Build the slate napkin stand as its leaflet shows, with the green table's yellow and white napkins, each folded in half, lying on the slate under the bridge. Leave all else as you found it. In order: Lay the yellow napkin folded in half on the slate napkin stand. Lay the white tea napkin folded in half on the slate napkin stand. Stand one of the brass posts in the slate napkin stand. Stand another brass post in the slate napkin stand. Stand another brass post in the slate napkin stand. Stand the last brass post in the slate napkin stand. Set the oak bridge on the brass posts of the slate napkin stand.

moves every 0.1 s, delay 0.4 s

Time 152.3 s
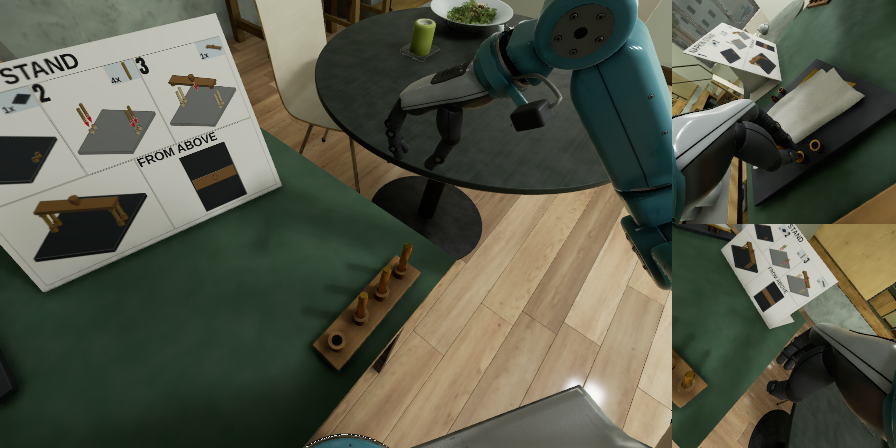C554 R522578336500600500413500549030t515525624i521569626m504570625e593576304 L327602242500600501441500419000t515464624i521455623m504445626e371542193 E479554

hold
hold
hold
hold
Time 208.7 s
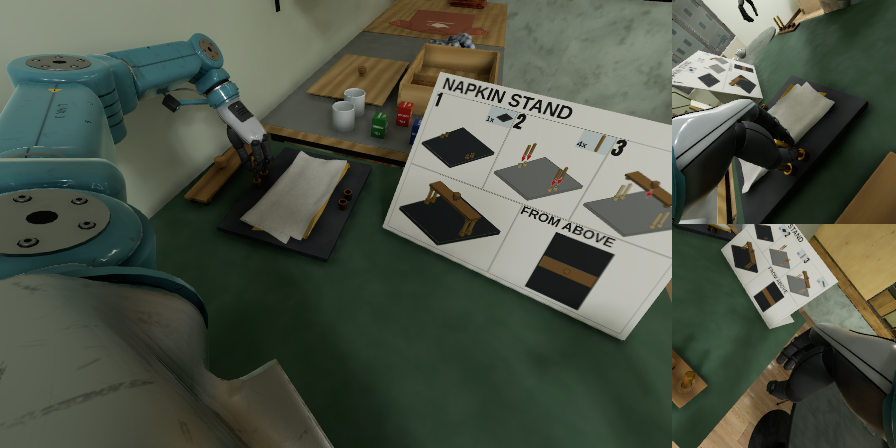C546 R609581241500600500520500598030t515525624i521569626m504570625e600579163 L457605390500600500415500552003t516463624i521444625m504447625e424545339 E552546

E377514
E358516
E346517
E343517
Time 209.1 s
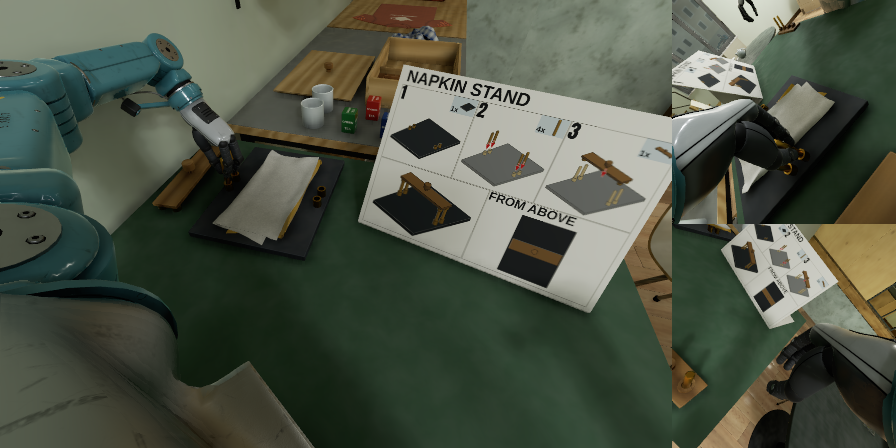C547 R606580255500600500506500600030t515525624i521569626m504570625e608578177 L435605383500600500408500540003t516464624i521444625m504447625e410545328 E544547

E349516
E363515
E385513
E413510
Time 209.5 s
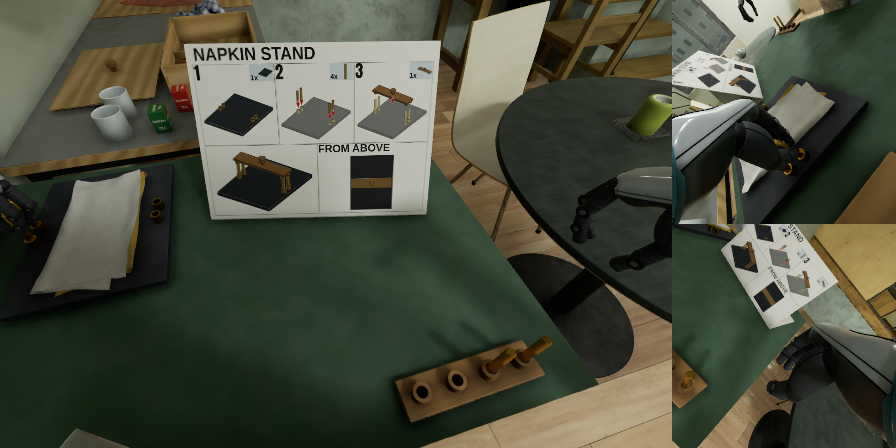C551 R573579310500600500449500586030t515525624i521569626m504570625e618577246 L360603320500600500402500482003t516464624i521444625m504447625e369543260 E510550

E446506
Lt499491497
hold
hold
